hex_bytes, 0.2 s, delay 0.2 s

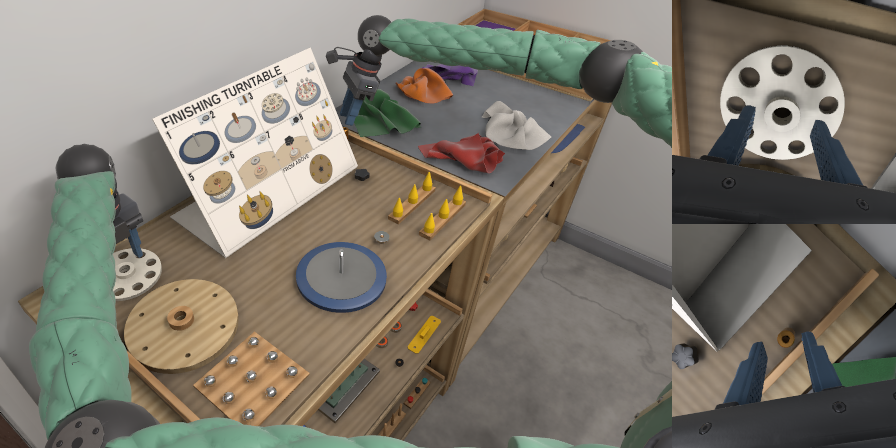R 29 664 1146, -31 95 -10, -27 1 96, 36. L -411 708 685, 0 100 -1, 65 1 76, 56. Camera 761, 0 67 74, 100 0 0

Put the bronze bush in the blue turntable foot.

80A7FB807800800800AC38007FE8008008008007D8
